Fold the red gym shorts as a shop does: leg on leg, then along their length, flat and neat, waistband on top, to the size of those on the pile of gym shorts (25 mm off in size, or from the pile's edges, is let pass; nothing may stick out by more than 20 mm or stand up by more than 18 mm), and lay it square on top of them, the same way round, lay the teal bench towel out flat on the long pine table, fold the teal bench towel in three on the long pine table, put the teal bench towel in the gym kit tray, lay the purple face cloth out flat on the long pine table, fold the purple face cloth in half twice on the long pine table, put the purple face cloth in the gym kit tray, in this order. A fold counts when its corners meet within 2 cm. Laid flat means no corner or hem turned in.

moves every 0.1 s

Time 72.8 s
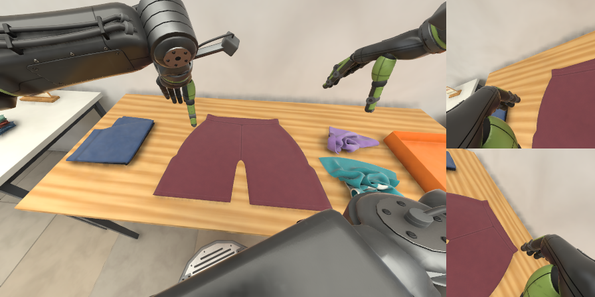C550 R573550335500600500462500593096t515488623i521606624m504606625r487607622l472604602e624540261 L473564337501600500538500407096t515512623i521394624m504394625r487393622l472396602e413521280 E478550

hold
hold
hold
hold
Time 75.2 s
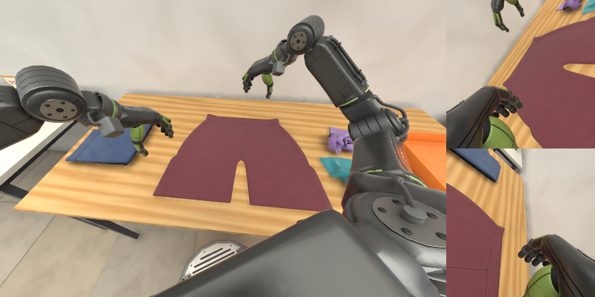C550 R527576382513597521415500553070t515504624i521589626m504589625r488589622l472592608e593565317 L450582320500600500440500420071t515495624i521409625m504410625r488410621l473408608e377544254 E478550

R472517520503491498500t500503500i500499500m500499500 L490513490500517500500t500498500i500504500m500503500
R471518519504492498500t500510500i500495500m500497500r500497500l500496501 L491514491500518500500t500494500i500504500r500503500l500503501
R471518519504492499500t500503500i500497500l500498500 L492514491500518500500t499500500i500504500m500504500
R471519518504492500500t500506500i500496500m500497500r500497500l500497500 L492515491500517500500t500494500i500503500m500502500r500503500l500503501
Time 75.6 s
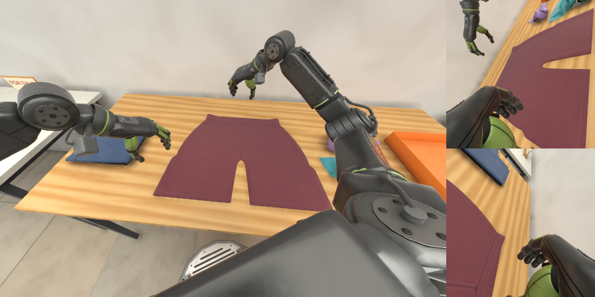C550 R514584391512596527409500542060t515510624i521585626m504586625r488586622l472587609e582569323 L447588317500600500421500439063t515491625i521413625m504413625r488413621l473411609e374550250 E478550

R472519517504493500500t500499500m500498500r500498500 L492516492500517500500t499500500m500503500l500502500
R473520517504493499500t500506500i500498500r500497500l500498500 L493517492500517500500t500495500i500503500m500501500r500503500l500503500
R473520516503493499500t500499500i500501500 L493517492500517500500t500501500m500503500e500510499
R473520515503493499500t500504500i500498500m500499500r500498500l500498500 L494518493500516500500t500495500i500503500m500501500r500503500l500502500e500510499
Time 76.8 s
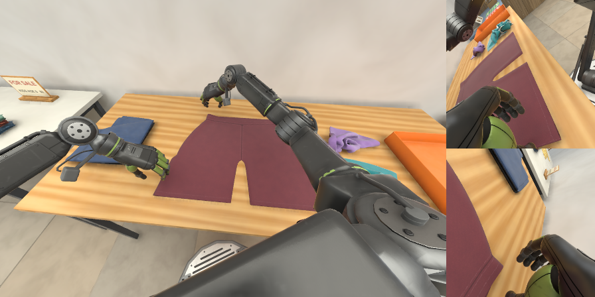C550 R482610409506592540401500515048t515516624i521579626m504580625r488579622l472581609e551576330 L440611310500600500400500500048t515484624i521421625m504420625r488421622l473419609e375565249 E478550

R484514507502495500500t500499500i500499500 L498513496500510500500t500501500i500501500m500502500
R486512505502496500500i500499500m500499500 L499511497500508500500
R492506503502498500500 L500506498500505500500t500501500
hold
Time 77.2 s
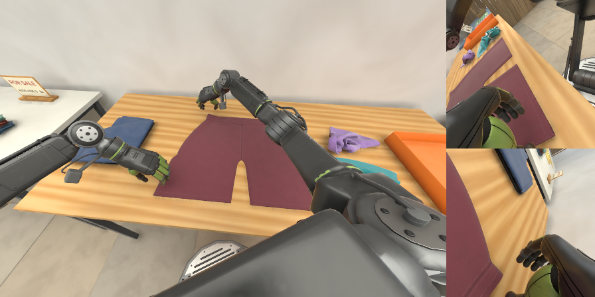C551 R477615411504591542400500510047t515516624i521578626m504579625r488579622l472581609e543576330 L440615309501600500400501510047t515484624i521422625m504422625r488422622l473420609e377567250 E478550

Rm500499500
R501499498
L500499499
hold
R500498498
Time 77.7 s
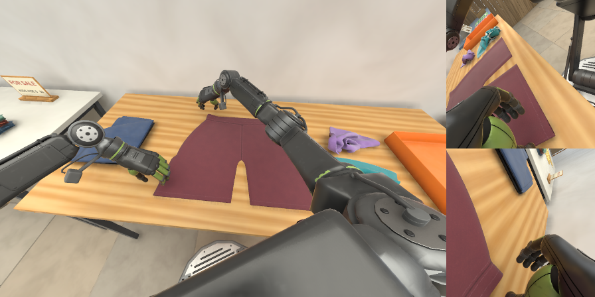C550 R477615411504591542400500510047t515516624i521578626m504578625r488578622l472581609e543576330 L440615309501600500400501510047t515484624i521422625m504422625r488422622l473420609e376567251 E478550

R500497498 L500498498
hold
hold
hold
R500504498 L500505500
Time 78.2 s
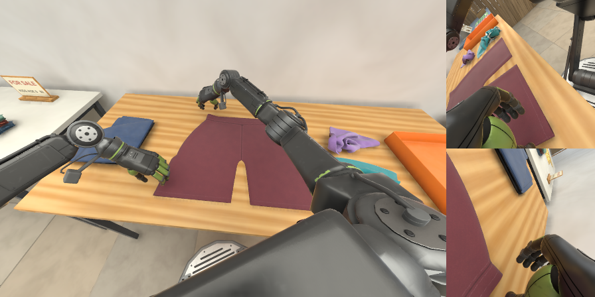C550 R477615411504591542400500510047t515516624i521578626m504578625r488578622l472581609e543576330 L440615308501600500400501510047t515484624i521422625m504422625r488422622l473420609e376567250 E478550

R499510498 L500510499
R498514497 L500514499499500499500
R498515497 L500516499499500498500e502506501
R498517497500500499500 L500518499500500498500
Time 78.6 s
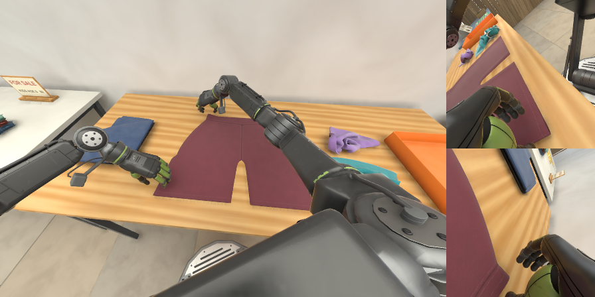C550 R476620411504591542400500510047t515516624i521578626m504578625r488578622l472581609e542578329 L439621309502600499400502510047t515484624i521422625m504422625r488422622l473420609e377570250 E478550

R498516498 L500517499500500498500
R498514497 L500514499
R499512497 L501511499500500499500
R500506498 L501506499
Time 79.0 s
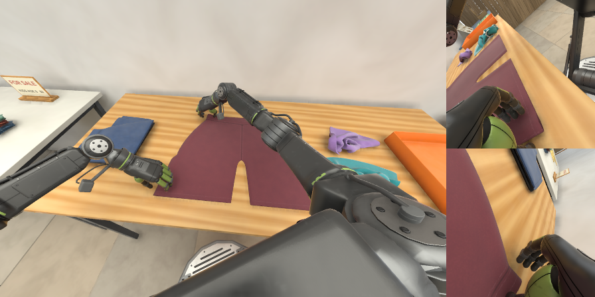C550 R475627410505591542400501510047t515516624i521578626m504578625r488578622l472581609e540581328 L439628309504600499401504510047t515484624i521422625m504422625r488422622l473420609e377573250 E478550

hold
L500499499
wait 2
R501501499 L500500499
R501503499500500501500 L500502499
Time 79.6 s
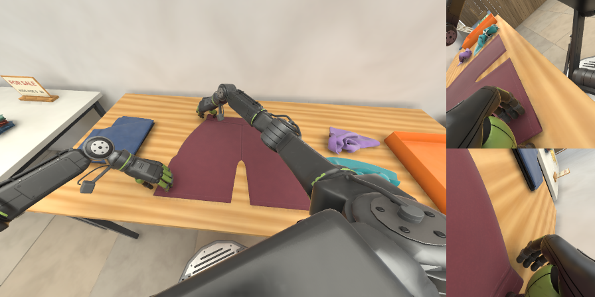C550 R475628410505591542400500510047t515516624i521578626m504578625r488578622l472581609e540581328 L439628308504600499401504510047t515484624i521422625m504422625r488422622l473420609e377573249 E478550

R500504498 L501503500
R500504498500500501500 L501502500
R501502498500500501500
hold
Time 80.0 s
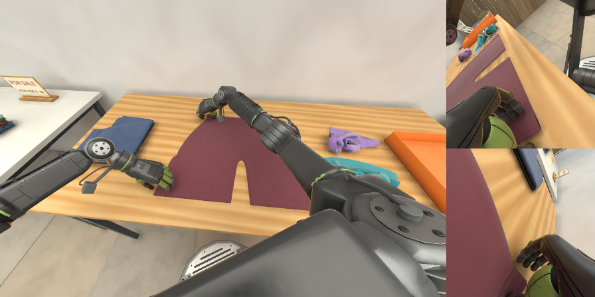C550 R475630410503591542400499510047t515516624i521578626m504578625r488578622l472581609e540582328 L439629309504600499401505510047t515484624i521422625m504422625r488422622l473420609e378574250 E478550

hold
Lm499501500
Lt500501501
Ri501500500
Rt500502500i500498500m500499500r500494500l500493500 L501500499t500498500i500501500m500501500r500506500l500506500
R502500499t501508499i500495499m500498499 L502501499t500492499i500504500m501502500
R503500499t501516498i500491499m500495499r500494500 L503501499t501485497i500508499m501504499
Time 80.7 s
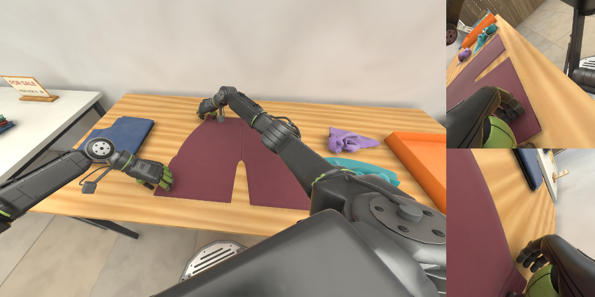C550 R475630410503591542400499510045t515517624i521577625m504577625r488574622l472575609e540582328 L440629309504600499401504510045t515483624i521423625m504423625r488426622l473424609e378574250 E478550

R504500499t502526494i500486497m500492498l500498500 L503501499t502475495i500513498m500507499r500503500l500503500
R503500498t502523494i500487498m500492499r500497500l500497500 L503500499t502479495i500512498m500507499r500503500l500503500
R503499498t502516495i500489498m500493499r500495500l500495500 L503500499t501486496i500510498m500507499r500505500l500505500
R503499499t500500501i500497500m500496500r500493500l500494500 L503500498t500492498i500508499m500507499r500507500l500506500
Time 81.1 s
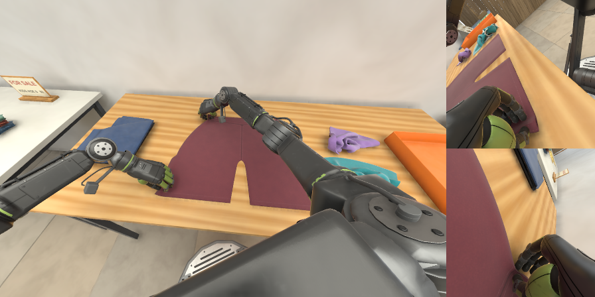C550 R477630410503591542400499510008t517543618i521562623m504568624r488570622l472572609e542583328 L441630309504600499401505510010t517459620i521436623m504431624r488430622l473428609e378574250 E478550

R503499499t499490504i500502501m500499501r500494500l500494500 L503500498t500498500i500504499l500506500
R503498498t499491504i500502501m500499501r500495500l500495500 L503500499t500498501i500504500m500505500r500505500l500505500
R503499498t499494503i500501501m500499501r500496500 L503500499t500500501i500503500r500504500l500504500
R503499499t500501500i500498500m500497500l501498500 L503499499t500496499i500505500m500504500l500503500
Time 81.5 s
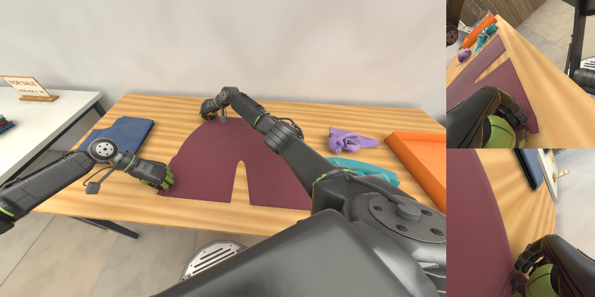C550 R478630409503591542400499510015t516535622i521564624m504566625r488563622l472565609e543583328 L442630308504600499401505510005t516458620i521440623m504436624r488437622l472435609e378574250 E478550

R504499499t500503500i500497500l501498500 L503500499r500504500l500504500
R504499499t500507498i500494499m500496499r500498500l500497500 L504500499t501492497i500506498m500505499
R503499499 L504500498t501493498r500503500l500503500
R503499499t500506498i500495499m500497499r500498500l500498500 L504500498t502486495i499509497m500505499
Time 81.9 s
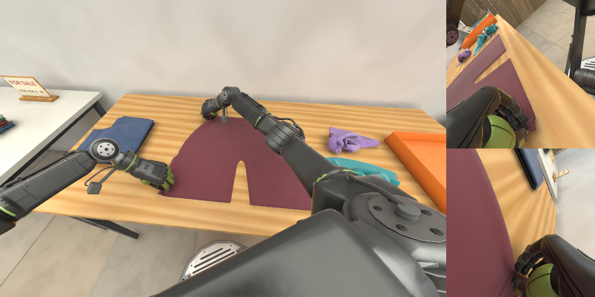C550 R479630410503591542400499510006t516540621i521560624m504562624r488560622l472562609e544583327 L443630308504600499401504510000t516456620i521442624m504441623r488441622l472439609e378575251 E478550

R503499498i500496499m500497500r500498500l500498500 L503500499i499510497r500502500l500502500
R503499498t501504499 L503500499t502483492i499513496m500505499r500502500l500502500
R503499499t501504499i500496499m500498500r500498500 L504501499t503482491i500515495m500505498r500503500l500502500
R503499499l500499500 Lm500505499l500502500
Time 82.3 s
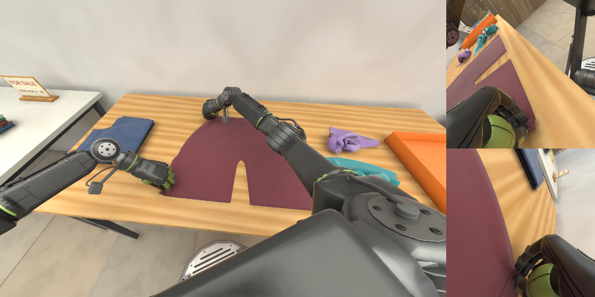C550 R480630409503591542400499510002t516543621i521558624m504560624r488558622l472560609e545584327 L444629308504600499401504510000t516455620i521442624m504444623r488443622l472441609e379575251 E478550

Rm500498500r500498500l500499500 Lt502483492i500514495r500502500l500502500
Ri500495499l500498500 Lt502492496i499510496r500502500l500503500
Lt502494498i499509497r500502500
Rt501504499m500498500r500499500 Lt500511506i499500501m500500502r500505500l500505500
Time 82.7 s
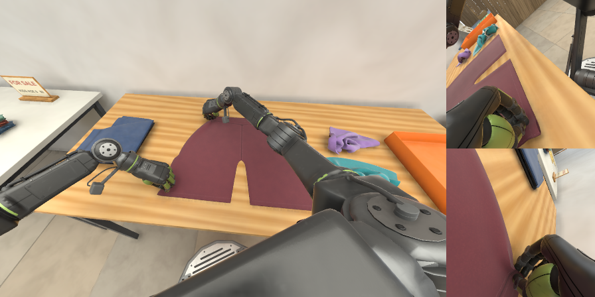C550 R480630409503591542400499510001t516543621i521558624m504558624r488557622l472558609e545584327 L444630308504600499401504510000t515449618i522445624m504446623r488446622l472444609e379575251 E478550

Rt501508497i499493498m500497499l500499500 Lt500510506i499501501m500501502r500505500l500506500
Rt501512496i499491498m500496499r500499500 Lt500508505i499502501r500505500l501506500
Rt502515494i499489496m500496498r500499500l500499500 L501500499t501502503i500503501m500503501r500504500
Rt502512496i500490497m500497499r500498500l501498500 Lt501499502i500504501m500504501
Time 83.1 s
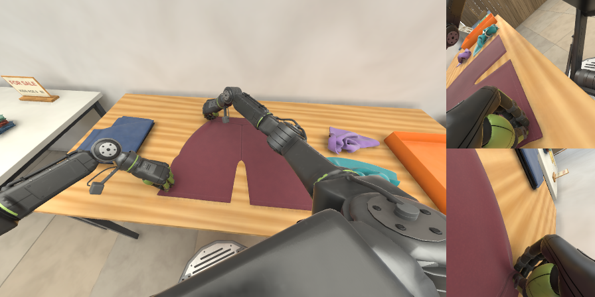C550 R480630409503591542400499510000t516544621i521558625m504556624r488556622l472557609e545584328 L444629308505600499401505510000t514457624i521447625m504448625r488451622l472451610e379575251 E478550

Rt502516493i500488495m500495498r500497500 Lt501497501i500505500
Rt503519491i499486495 Lt501496500i500506499m500505500
Rt503522489i499484494m500493498l500498500 Lt502487495i499510497m501505498
Rt503523488i499483493m500493497 Lt504472488i498518493m501510496
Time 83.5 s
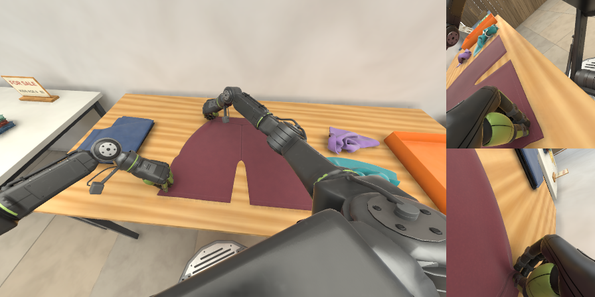C550 R480630409503591542400499510000t516544621i521558625m504556624r488553622l473556609e545584328 L444629308504600499401505510000t514456625i522448626m504452626r488453622l473451609e379575252 E478550

Ri499482493r500499500 Lt505463481i497523489m501511494
Rt503524488m501493497l500499500
Rl500499500
Ri499481492m501493497r500499500
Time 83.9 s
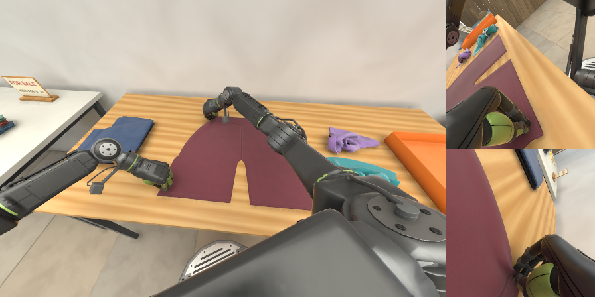C550 R480630409503591542400499510000t516545622i521558625m504555624r488552622l472554609e545584328 L444629308504600500401504510000t516453625i522448626m508453625r488453622l473451609e379575251 E478550

Rt503524487m500492497l500499500
Rr500499500
Rt503525487l500499500
Rr500499500
Rm501492496
Ri497480492l500499500
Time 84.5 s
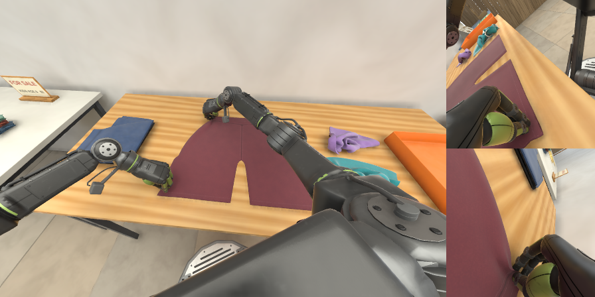C550 R480630410503591542401498510000t517545622i523557625m504555625r488551622l472552609e545584328 L444629308504600499401504510000t516453625i522448626m507453625r488453622l473451609e379575251 E478550

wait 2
Rm500492496r500499500
Rt504526486 Li497521490m498509495
L500498499t503472486i497519492m498507496r500499500l499498500
Ri500479491m501492496 L499494499t501485494i498512495m497503498r500498500l500498500
